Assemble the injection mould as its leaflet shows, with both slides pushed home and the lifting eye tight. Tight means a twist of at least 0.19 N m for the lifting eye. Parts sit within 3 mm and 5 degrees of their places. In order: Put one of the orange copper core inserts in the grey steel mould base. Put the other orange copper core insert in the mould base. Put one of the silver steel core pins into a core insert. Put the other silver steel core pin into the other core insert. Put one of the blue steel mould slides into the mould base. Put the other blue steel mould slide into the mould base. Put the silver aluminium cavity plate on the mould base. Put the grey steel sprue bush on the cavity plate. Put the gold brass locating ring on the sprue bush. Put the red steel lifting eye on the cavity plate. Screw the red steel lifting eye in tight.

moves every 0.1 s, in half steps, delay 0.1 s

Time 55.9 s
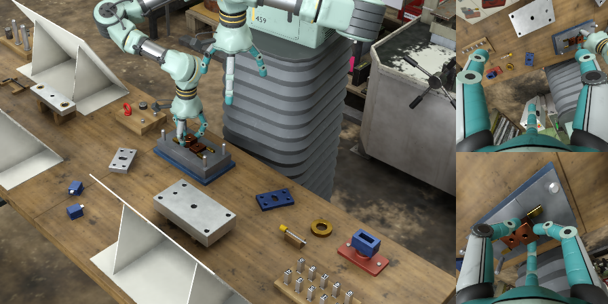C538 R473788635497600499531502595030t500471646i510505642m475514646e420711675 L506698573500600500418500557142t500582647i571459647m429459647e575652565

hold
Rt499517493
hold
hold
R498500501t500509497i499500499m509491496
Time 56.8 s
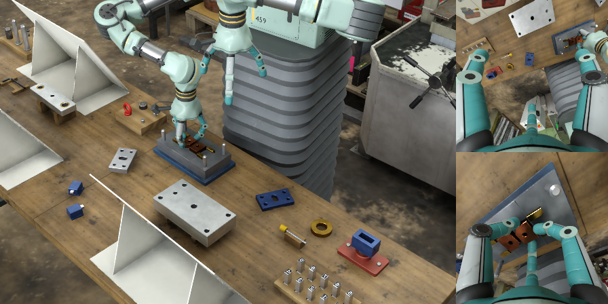C538 R473789635497600499531502595034t500468646i511506641m473516647e420712676 L506698573500600500418500557142t500582647i571459647m429459647e575652565

Rt500494500i511507502m495502499
Rt500496501i515509504m494503500
Rt500499501i515509504
Rm499501500
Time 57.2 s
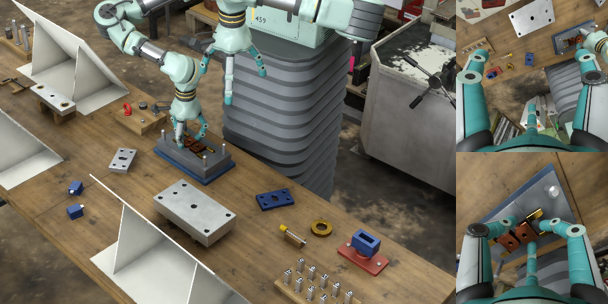C538 R473789635497600499531502595052t500464647i525514645m468518646e420712676 L506698573500600500418500557142t500582647i571459647m429459647e575652565

Ri506504501
hold
hold
R501494502
R501492502
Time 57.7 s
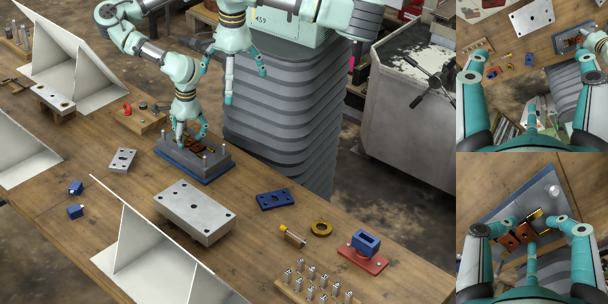C538 R473789635497600499531502595056t500465647i531518646m468518646e420712676 L506698573500600500418500557142t500582647i571459647m429459647e575652565

R501484502
R501478502500500497500m500499500
R501472502
R501468502
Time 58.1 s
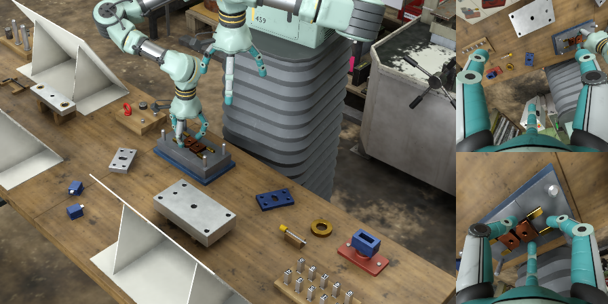C538 R473787635498600499531502595056t500465647i531518646m468518646e419710676 L506698573500600500418500557142t500582647i571459647m429459647e575652565

R500464500500500497500
R500464500
R501470502500500497500
R502476503
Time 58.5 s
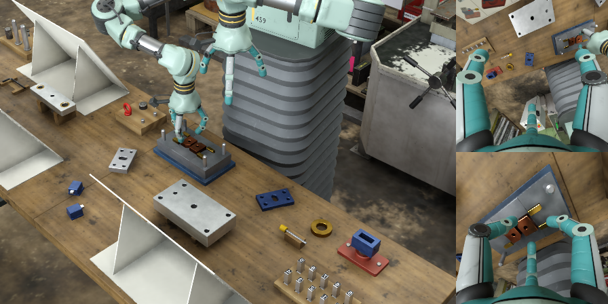C538 R472782635499600499531501595056t500465647i531518646m468518646e418707677 L506698573500600500418500557142t500582647i571459647m429459647e575652565

R502484503
hold
hold
hold
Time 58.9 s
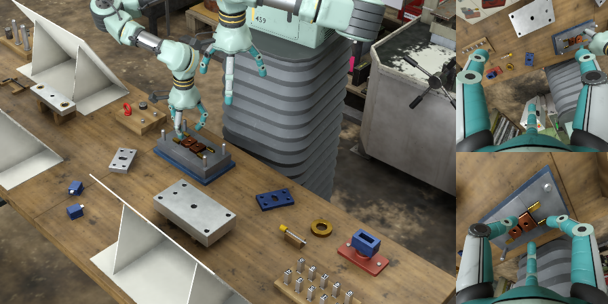C538 R473779635500600499531501595056t500465647i531518646m468518646e418706677 L506698573500600500418500557142t500582647i571459647m429459647e575652565

R496492505500504500500
R490486510500508500500
R478478521500514500500
R469472528500518500500t500502499i498499500m503499500
R454468539500526500500t500505499i496497499m505498499
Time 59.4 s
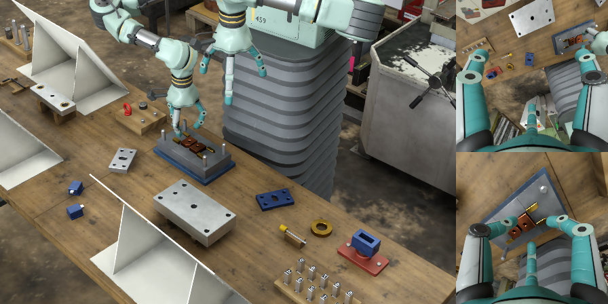C538 R470777637500600499536501593056t500465647i531518646m468518646e416704681 L506698573500600500418500557142t500582647i571459647m429459647e575652565

R446468545500532500500t500504500i498499500m502499500
R443478551500536500500t500502500i498498500m503499500
R441490552500540500500t500507498i491495498m509495498
R443500553502540499500t500501500i500500501m500500501
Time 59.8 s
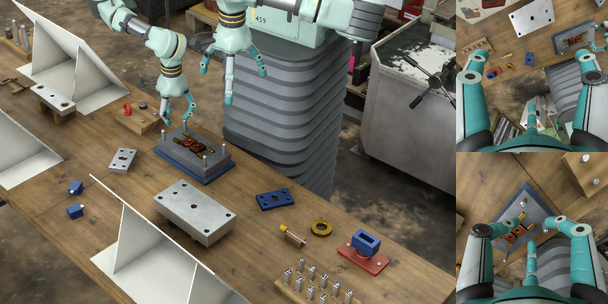C538 R461773644500600499552501585047t500469646i528516646m472516646e412701695 L506698574500600500418500557142t500582647i571459647m429459647e575652565

R443504551500542500500t500505499i495497499m505497499
R444506549500542500500t500500501i500500501m500500501
R447510550500542500500t500502500i496498499m504498499
R449510549500540500500t500506498i491495497m509494497
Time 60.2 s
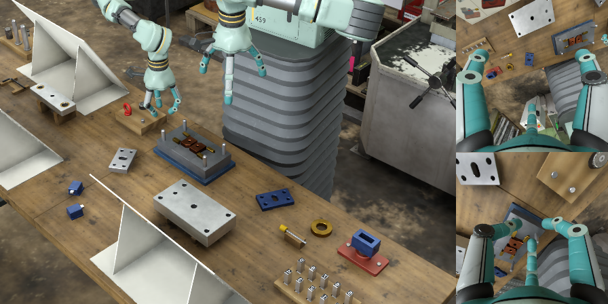C538 R452774653500600499571500570038t500473646i523513646m477514646e411701711 L506698574500600500418500557142t500582647i571459647m429459647e575652565

R449512549500540500500t500503501i497499501m503498501
R451516544501540502500t500502500i498499500m502499500
R452520543501542502500t500499502i502501502m498501502
R457528540500542500500t500503499i496498499m504498499
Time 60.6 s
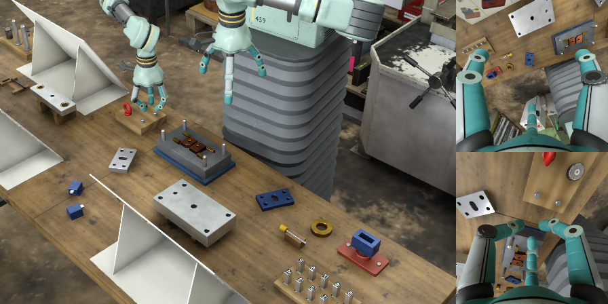C538 R443777661500600500586500552029t500477646i519511645m481511645e412701723 L506698574500600500418500557142t500582647i571459647m429459647e575652565

R462536536500540500500t500508497i490494496m510494496
R476546528500528500500t500501500i499499500m501499500
R488552517500518500500t500505499i494497498m506497498e504514505
R498546507t500497502i506503503m494503503
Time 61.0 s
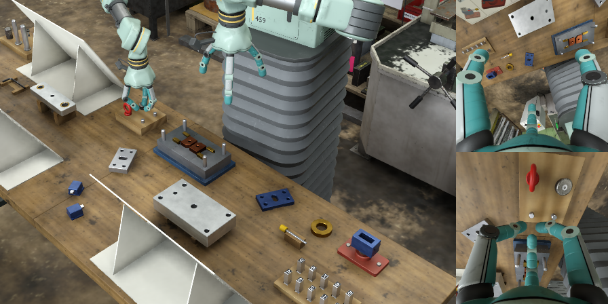C538 R437784666500600500594500533019t500480645i514508644m486508644e413703729 L506698574500600500418500557142t500582647i571459647m429459647e575652565

R501536502m495503502
R503520500
hold
hold
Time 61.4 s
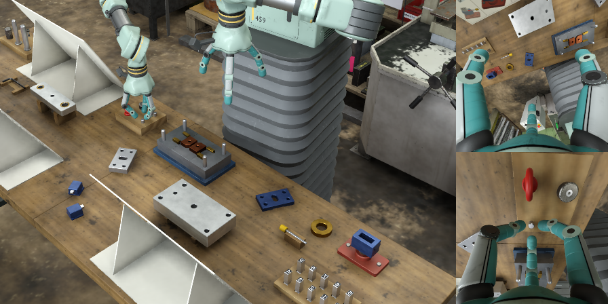C538 R436790667501600500595499531027t500479646i519511646m482510646e413705728 L506698573500600500418500557142t500582647i571459647m429459647e575652565

hold
R504498499
R503500498
R504504495
R502506496t500502500i497499500m502499500
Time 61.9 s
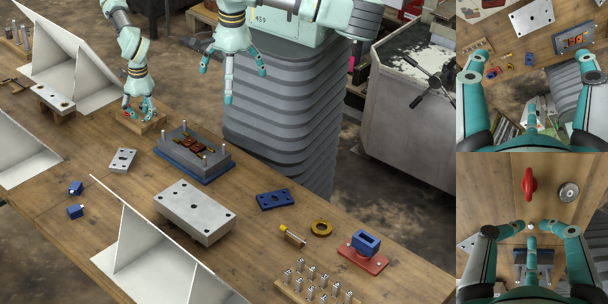C538 R436790667501600500595500531027t500479646i519511646m481511646e413705728 L506698574500600500418500557142t500582647i571459647m429459647e575652565

R503508498t500503499i495497498m504498498
R503510498t500502500i498499500m502499500
R504510499t500504499i495497498m505497498
R503512500t500509496i489494494m511494495
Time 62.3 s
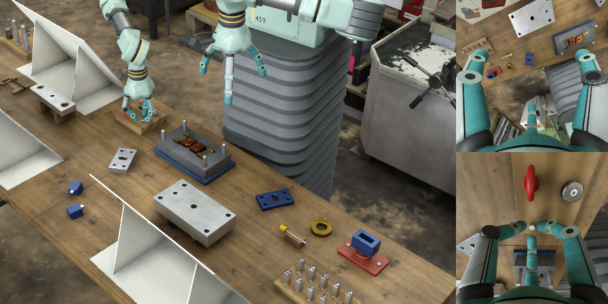C538 R436792666501600500595500531021t500481646i516509646m484509646e413706727 L506698574500600500418500557142t500582647i571459647m429459647e575652565

R503510500t500501499i498499499m502499499
R503508500t500496502i505503503m496502503
R503506500m493504504
R503504500i505503503
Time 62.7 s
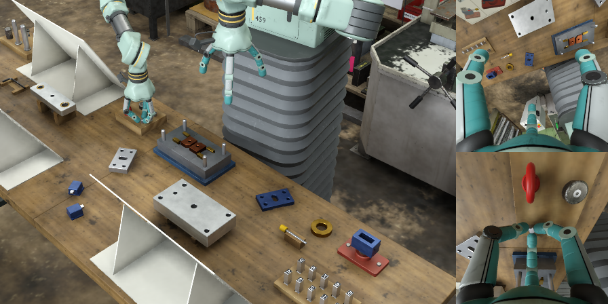C538 R436794666501600500595500531017t500482646i514508645m486508645e414707727 L506698574500600500418500557142t500582647i571459647m429459647e575652565

Ri502501501
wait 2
Rt500504501i497498501m503498501
hold
Rt500505500i496498500m504498500
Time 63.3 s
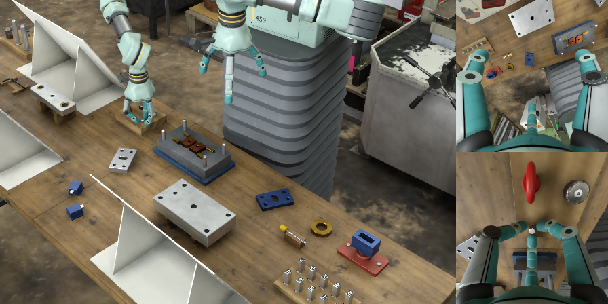C538 R436794666500600500595500531018t500483647i515509647m485509647e414707727 L506698574500600500418500557142t500582647i571459647m429459647e575652565

Rt500506500i495497500m505497500
R501504502t500506500i495497500m505497500
Rt500501500i499500500m505497500
R502504503t500502499i498498499m502499499
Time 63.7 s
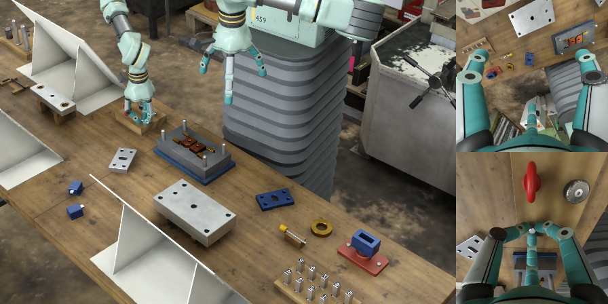C538 R436794666500600500595500531009t500488648i511507648m489506648e414707727 L506698574500600500418500557142t500582647i571459647m429459647e575652565

R502502503t500506497i493496496m506496496
R501498502t500509496i490494495m509495495
R501492502i490494495
R501486502
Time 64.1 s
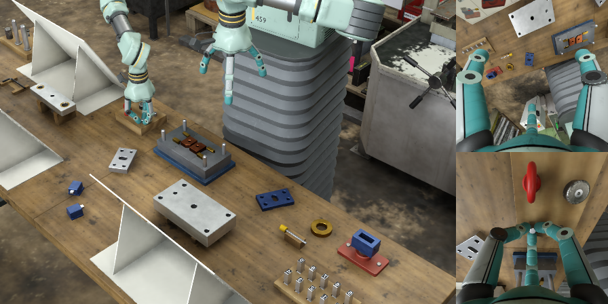C538 R436794666500600500595500531007t500489647i511507647m490506647e414707727 L506698574500600500418500557142t500582647i571459647m429459647e575652565

R504480502
R504476502
R506474501
R503474500
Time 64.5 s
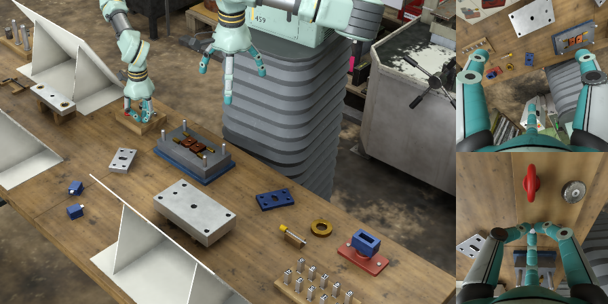C538 R436791666501600500595500531007t500489647i511507647m490506647e413706728 L506698574500600500418500557142t500582647i571459647m429459647e575652565

R503474500
R504474502
R503472500
R503476500
